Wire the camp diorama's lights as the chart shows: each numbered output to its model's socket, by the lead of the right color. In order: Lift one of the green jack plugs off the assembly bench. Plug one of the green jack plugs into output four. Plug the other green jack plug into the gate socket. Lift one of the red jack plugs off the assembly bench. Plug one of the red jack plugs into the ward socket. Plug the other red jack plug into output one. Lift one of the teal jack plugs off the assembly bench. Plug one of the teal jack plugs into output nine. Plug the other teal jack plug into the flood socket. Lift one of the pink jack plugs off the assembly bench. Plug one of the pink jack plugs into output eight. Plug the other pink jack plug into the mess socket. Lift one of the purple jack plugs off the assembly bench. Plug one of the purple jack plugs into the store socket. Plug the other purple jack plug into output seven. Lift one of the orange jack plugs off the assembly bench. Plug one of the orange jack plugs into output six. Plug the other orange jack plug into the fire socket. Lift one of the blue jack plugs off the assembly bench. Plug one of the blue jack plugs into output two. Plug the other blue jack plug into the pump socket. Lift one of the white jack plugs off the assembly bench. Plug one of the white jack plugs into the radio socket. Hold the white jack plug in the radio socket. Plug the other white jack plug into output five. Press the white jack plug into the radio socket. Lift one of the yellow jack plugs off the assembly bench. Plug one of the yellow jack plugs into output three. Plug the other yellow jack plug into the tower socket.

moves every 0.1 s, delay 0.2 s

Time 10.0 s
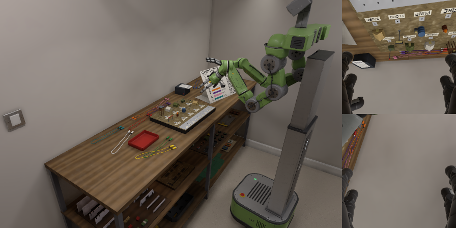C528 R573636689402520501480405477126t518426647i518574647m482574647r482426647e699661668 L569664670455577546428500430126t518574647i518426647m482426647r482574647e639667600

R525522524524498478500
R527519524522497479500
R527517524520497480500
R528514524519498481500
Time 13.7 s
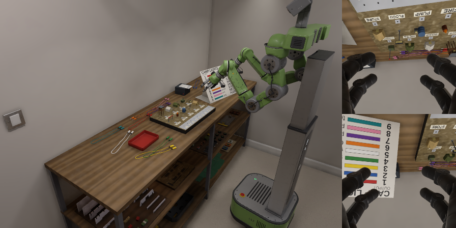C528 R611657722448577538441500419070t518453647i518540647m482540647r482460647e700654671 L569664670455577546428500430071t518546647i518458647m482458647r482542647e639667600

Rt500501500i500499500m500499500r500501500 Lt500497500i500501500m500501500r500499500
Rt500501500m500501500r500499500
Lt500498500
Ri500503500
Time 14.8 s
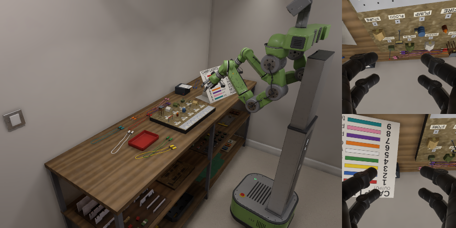C528 R611657722448577538441500419060t518462647i518538647m482538647r482462647e700654671 L569664670455577546428500430060t518538647i518462647m482462647r482538647e639667600

hold
B501503501
B503511503
B505522506
B508534509
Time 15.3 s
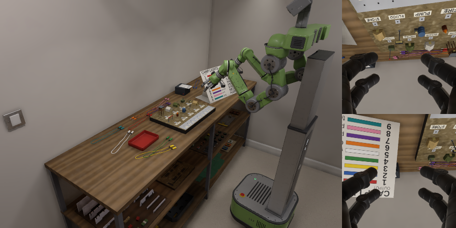C528 R611657722448577537441500419060t518462647i518538647m482538647r482462647e699654671 L569664669455577546428500430060t518538647i518462647m482462647r482538647e638667600

B510543512
B512550515
B513555516
B514559516
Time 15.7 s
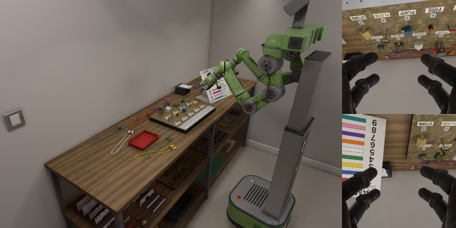C528 R598657712447577536443499418060t518462647i518538647m482538647r482462647e687654663 L557663659454577545430500428060t518538647i518462647m482462647r482538647e628667590

B513559516
B513557517
B512553516
B511547514
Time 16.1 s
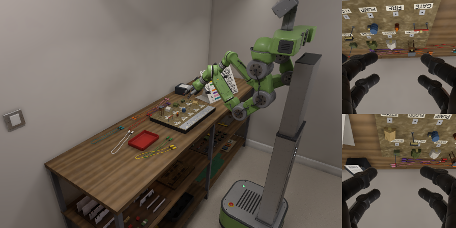C528 R572657691446577533447500415060t518462647i518538647m482538647r482462647e664654647 L534664636452577543434500425060t518538647i518462647m482462647r482538647e608667572

B509539511
B507529508
B505519505
hold
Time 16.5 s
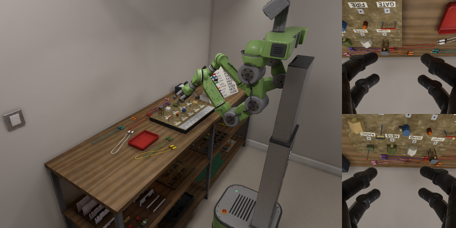C528 R553657674444577532451500413060t518462647i518538647m482538647r482462647e646654633 L517664618451577541437500423060t518538647i518462647m482462647r482538647e593667556

hold
hold
hold
hold
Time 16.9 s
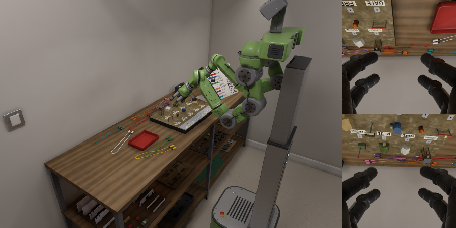C528 R547657669444577531452500412060t518462647i518538647m482538647r482462647e642654630 L512664612450577540437500422060t518538647i518462647m482462647r482538647e590667552

hold
hold
hold
hold
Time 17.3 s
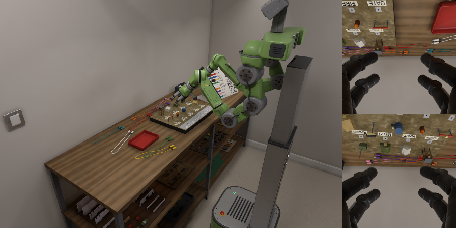C528 R547657669444577531452500412060t518462647i518538647m482538647r482462647e641654630 L512664613450577540438500422060t518538647i518462647m482462647r482538647e590667552

hold
Lt500502500i500498500m500498500r500502500
Lt500510503i500490502m500490502r500510502
Lt500523503i500477502m500477502r500523502
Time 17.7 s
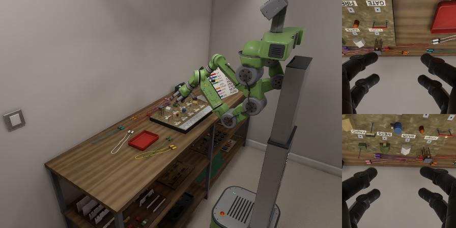C528 R547657669444577531452500412060t518462647i518538647m482538647r482462647e641654630 L512664612450577540438500422060t518538647i518462647m482462647r482538647e590667552

Lt500528501i500470500m500470500r500530500
Lt500522498i500474498m500474498r500526498
Lt500514497
Lt500509497
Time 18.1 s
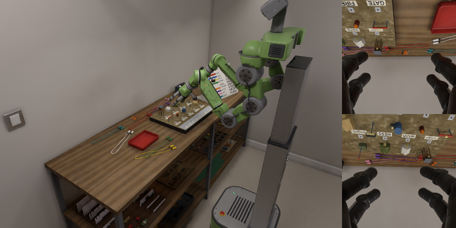C528 R547657669444577531452500412060t518462647i518538647m482538647r482462647e641654630 L512664612450577540438500422101t518559650i518442649m482442649r482558649e590667552

hold
Lt500502500
Lt500498501
L496505497501496496500t500488501i500505500m500505500r500495500
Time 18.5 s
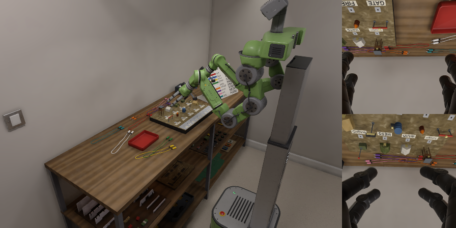C528 R547657669444577531452500412060t518462647i518538647m482538647r482462647e641654630 L512664612450577540438500422126t518575646i518427647m482427647r482573647e590667552

L490513493503489490500t500487500i500511500m500511500r500489500
L487518491504485486500t500490499i500511499m500511499r500489499
L487520490504484485500t500493499i500510499m500510499r500490499
L489520490503483484500t500494499i500510499m500510499r500490499
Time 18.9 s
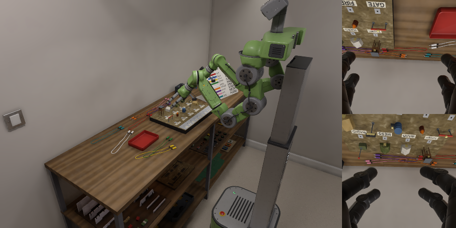C528 R547657669444577531452500412060t518462647i518538647m482538647r482462647e641654630 L510667611453579538444506418117t518565647i518432647m482432647r482568647e588666553

L491520490503483484500t500495500i500512500m500512500r500488500
L492520490502483485500t500495500i500512500m500512500r500488500
L493521490502483486500t500494500i500513497m500513497r500487497
L494520490502483486500t500492500i500512492m500512492r500488492
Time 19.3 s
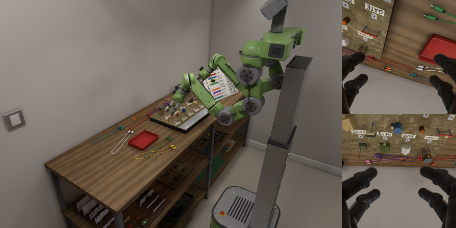C528 R547657669444577531452500412060t518462647i518538647m482538647r482462647e641654630 L505676607464588532469521407095t518557646i518446646m482446646r482554646e584663554

L494520489502482486500t500492500i500507495m500506497r500494497
L495520489501482485500t500491499i500505494m500505494r500495494
L495520488501483485500t500491494
L496519488501483486500t500491491
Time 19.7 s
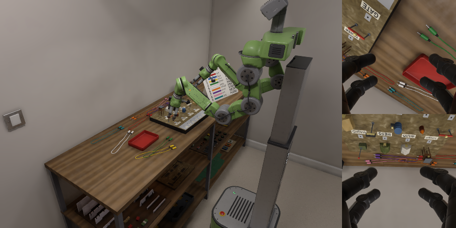C528 R547657669444577531452500412060t518462647i518538647m482538647r482462647e641654630 L502685602476593527499527404072t518548646i518461641m482461641r482539641e579661554

L497519487500483486500t500494501i500509497m500509497r500491497
L497518487500482486500t500501500i500500499m500500499r500500499
L498519487500482486500t500498498i500501500m500501500r500499500
L498519486501483485500t500492496i500507498m500508498r500493498
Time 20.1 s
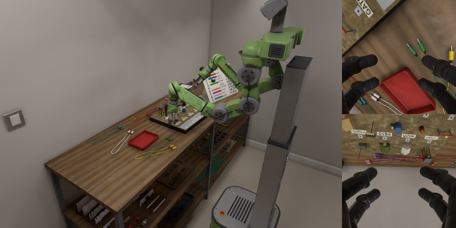C528 R547657669444577531452500412060t518462647i518538647m482538647r482462647e642654630 L500694597491597524530525408057t518538640i518464637m482464637r482536637e574658554

L498518486501483485500t500499496i500497500m500497500r500503500
L498516485501483486500
L499516484501483486500m500493501
L500516484502483486500i500497501
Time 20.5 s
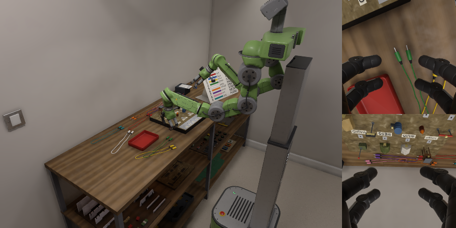C528 R547657669444577531452500412060t518462647i518538647m482538647r482462647e642654630 L499703591507597524558516420048t518533639i518469636m482470636r482531636e568655553

L500515483502483486500
L500510487501487489500
L501503494501494495500
L501500499
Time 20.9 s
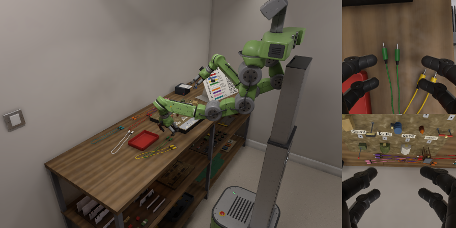C528 R547657669444577531452500412060t518462647i518538647m482538647r482462647e642654630 L499710585521593530578503438058t518537638i518463637m482463637r482537637e562653550

hold
Re503495499 Le500495501
L509506507497501502500
L520517516494503505500
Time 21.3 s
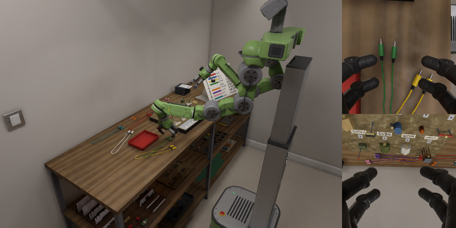C528 R547657669444577531452500412060t518462647i518538647m482538647r482462647e642654630 L499711583523592532582500442058t518537638i518463637m482463637r482537637e561652550

L526524521492504506500
L524522520493503506500
L516519514495502505500
L508516506
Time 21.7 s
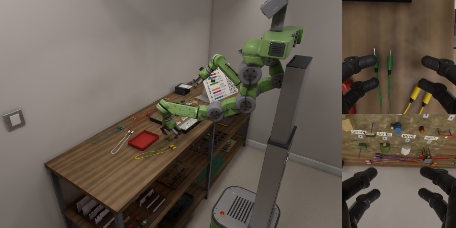C528 R547657669444577531452500412060t518462647i518538647m482538647r482462647e642652630 L505718589519595524580499439058t518537638i518463637m482463637r482537637e568655552

L498511503
L492508504
L488503508
L488500510
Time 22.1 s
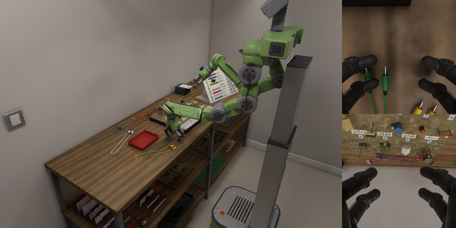C528 R547657669444577531452500412060t518462647i518538647m482538647r482462647e642652630 L509725593516597520579500438058t518537638i518463637m482463637r482537637e571659554

L491499508
L496499504
hold
hold
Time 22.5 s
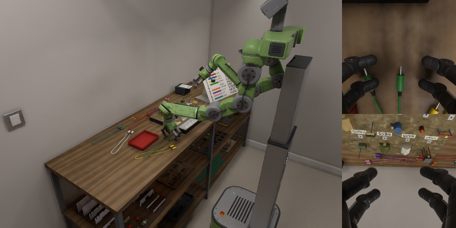C528 R547657669444577531452500412060t518462647i518538647m482538647r482462647e642652630 L503726596516597520579500438058t518537638i518463637m482463637r482537637e566657556

hold
hold
hold
hold
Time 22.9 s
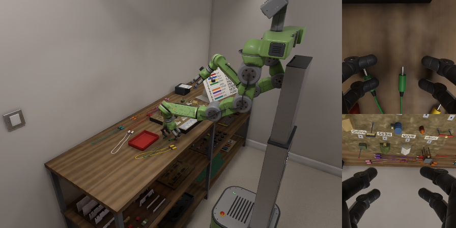C528 R547657669444577531452500412060t518462647i518538647m482538647r482462647e642652630 L503726596516597520579500438058t518537638i518463637m482463637r482537637e566657556

L503502500t500496496i500505494m500504494r500495494
L505504500t500489493i500510493m500510494r500490494
L505505500t500488494i500512494m500512495r500488495
L504505499i500510498m500511498r500489498
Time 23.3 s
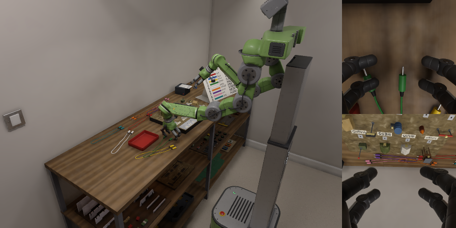C528 R547657669444577531452500412060t518462647i518538647m482538647r482462647e642652630 L503727596516597520579500438056t518536637i518464636m482464636r482536636e566657556

L503507499i500506499m500506499r500494499
L501507500i500505500m500506500r500494500
L501505500t500498500i500505500m500504500r500496500
Lt500497500i500501500m500499501r500499500
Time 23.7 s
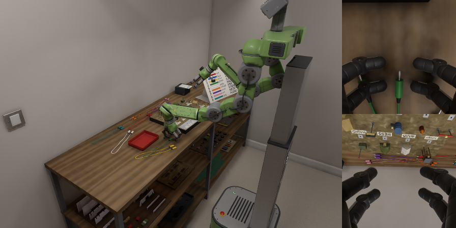C528 R547657669444577531452500412060t518462647i518538647m482538647r482462647e642652630 L505729596515597520579500438032t518525631i518476631m482477631r482523631e567658556

Lt500493498i500505497m500503498r500495497
Lt500488495i500513493m500512494r500487494
Lt500485492i500520488m500519489r500480489
Lt500489495i500515492m500515492r500485492
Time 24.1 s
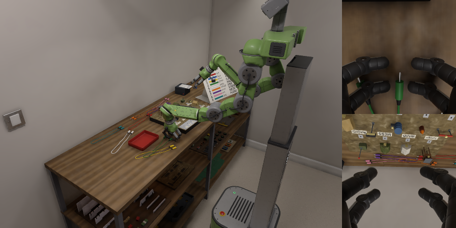C528 R547657669444577531452500412060t518462647i518538647m482538647r482462647e642652630 L505730596515597520579500438025t518521630i518480630m482481630r482520629e567658556

Lt500507504i500491506m500492505r500508505
L502499499t500506506i500493509m500494505r500506505
Lt500501505i500497507m500495504
Li500502503r500503503
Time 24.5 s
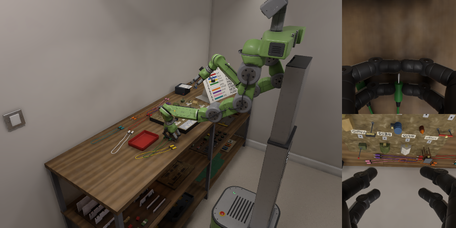C528 R547657669444577531452500412060t518462647i518538647m482538647r482462647e642652630 L505731596516597520579500438000t518510625i518494623m482488626r482512626e567659556

Lt500494501i500504501r500502502
Lt500495500i500505500
Lt500496500i500505500
Lt500496500i500505500
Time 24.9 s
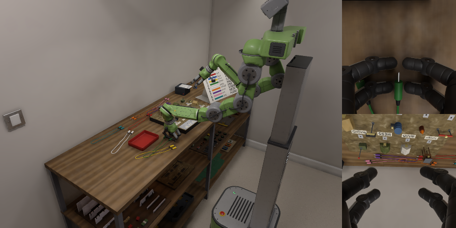C528 R547657669444577531452500412060t518462647i518538647m482538647r482462647e642652630 L505730596515597520579500438006t518511630i518490631m482485629r482515629e567658556

Lt500497500
Lt500500499i500503498m500501501r500499501
Lt500497497i500507495m500505499r500495499
Lt500494495i500512492m500510496r500490496
Lt500492495i500513492m500511495r500489495
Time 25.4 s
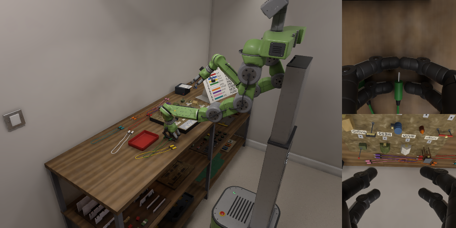C528 R547657669444577531452500412060t518462647i518538647m482538647r482462647e642652630 L505730596515597520579500438000t518507631i518494632m482485629r482515629e567658556

L501501500
hold
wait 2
L501496500
L501491500
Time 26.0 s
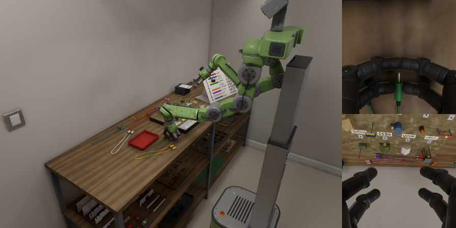C528 R547657669444577531452500412060t518462647i518538647m482538647r482462647e642652630 L505730596515597520579500438000t518506630i518496630m482489628r482512628e567658556

L501483500
L501477499
L495469493502500503500
L488462485504499507500
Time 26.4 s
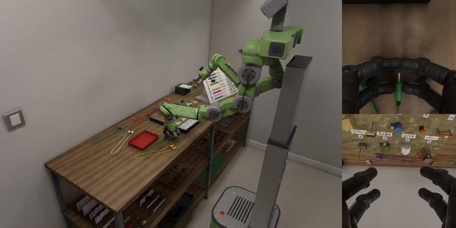C528 R547657669444577531452500412060t518462647i518538647m482538647r482462647e642652630 L505727596515597520579500438000t518506630i518496630m482489628r482511628e567658556

L482461479506497510500
Re499499500 L478463476507496512500e507502487
L477463475507495513500
L478462477507494512500
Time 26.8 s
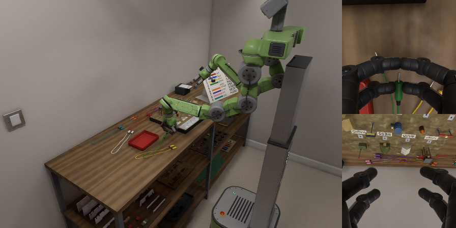C528 R547657669444577531452500412060t518462647i518538647m482538647r482462647e642652630 L500712591506597525579511440000t518506630i518496630m482489628r482511628e570656552

L480460480506494512500
L482459482506493512500
L483457484506493511500
L484456485506493511500
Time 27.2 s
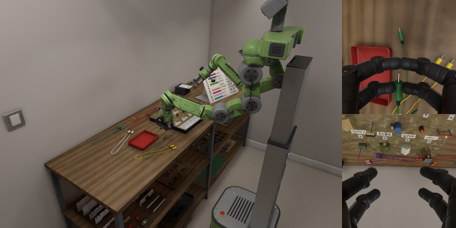C528 R547657669444577531452500412060t518462647i518538647m482538647r482462647e642652630 L489696581485593535580532449000t518506630i518496630m482489628r482511628e573656547

L484455486507493511500
L485455486507493510500
L487454487507493510500
L488454489507494509500
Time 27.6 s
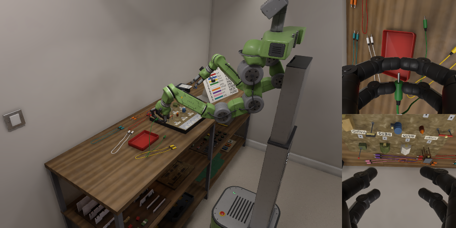C528 R547657669444577531452500412060t518462647i518538647m482538647r482462647e642652630 L481677575466585541578549462000t518506630i518496630m482489628r482511628e573653544

L489453491508494509500
L490453492508494509500
L491453492508494509500
L492451493508494509500
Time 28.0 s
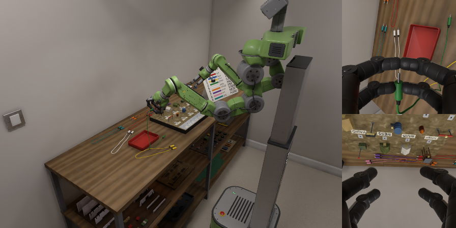C528 R547657669444577531452500412060t518462647i518538647m482538647r482462647e642652630 L475657570451574546573563475000t518506630i518496630m482489628r482511628e572649542

L493451494508495508500
L494452494509495508500
L495452494509495508500
L496451495509496507500
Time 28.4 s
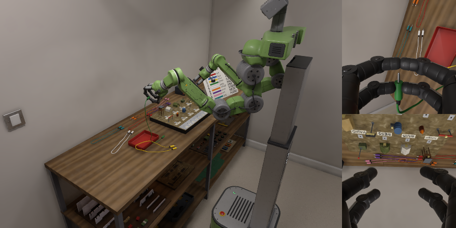C528 R547657669444577531452500412060t518462647i518538647m482538647r482462647e642652630 L470636567439562549566574489000t518506630i518496630m482489628r482511628e569645540

L497451496509497507500
L498450497509497508500
L499451497508497507500
L500450497509497507500
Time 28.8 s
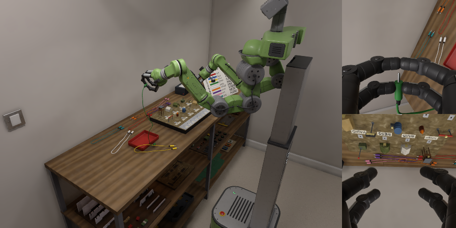C528 R547657669444577531452500412060t518462647i518538647m482538647r482462647e642652630 L467614565430548552558581504000t518506630i518496630m482489628r482511628e565639538

L500450497509498507500
L501450498509498507500
L503451499508498507500
L504451499508498507500
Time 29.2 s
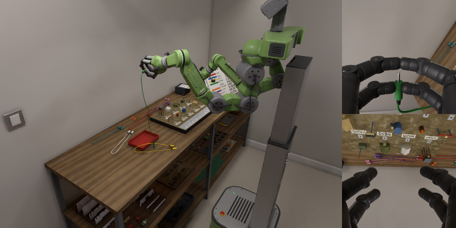C528 R547657669444577531452500412060t518462647i518538647m482538647r482462647e642652630 L466593563424534555550585516000t518506630i518496630m482489628r482511628e561633536

L505451498508499507500
L506450498508499507500
L506450499508499508500
L506451500508499508500
